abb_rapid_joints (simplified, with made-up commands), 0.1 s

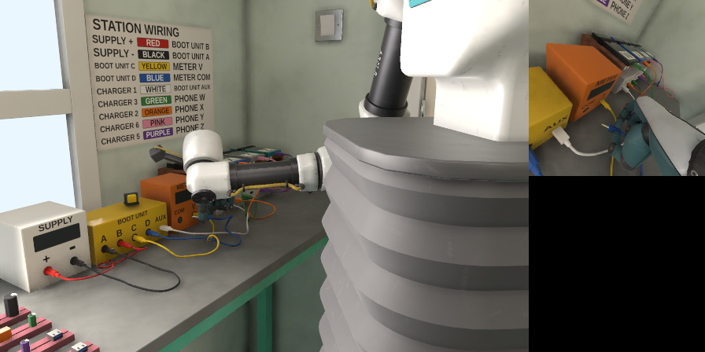R joints -4 25 90 -19 -91 110, 329 -514 37, 12 -14 -98, -28 -95 10, 0, tips 18 35 106, 19 55 109, 7 45 64, -10 43 57, -21 41 52. Torso joints 433. Base. Camera 245 434 361, -5 -97 -23, -100 5 0
MoveAbsJ [-4.3,25.2,90.0,-18.6,-90.9,110.4], v10, fine, tool0;
g_MoveTo 0.1;
Set_thumb [17.6,34.8,105.9];
Set_index [19.3,55.1,108.8];
Set_middle [6.9,44.7,64.5];
Set_ring [-10.2,42.5,57.5];
Set_little [-21.5,41.3,52.2];
Set_torso [433.1];
Set_base [0.0,0.0,0.0];

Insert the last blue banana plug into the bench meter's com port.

MoveAbsJ [-2.4,24.6,88.1,-18.9,-91.9,111.1], v80, fine, tool0;
g_MoveTo 0.5;
Set_thumb [17.8,38.8,103.7];
Set_index [19.9,51.0,106.7];
Set_middle [6.9,44.7,64.6];
Set_ring [-10.3,42.5,57.4];
Set_little [-21.4,41.2,51.9];
Set_base [0.1,-0.1,0.0];
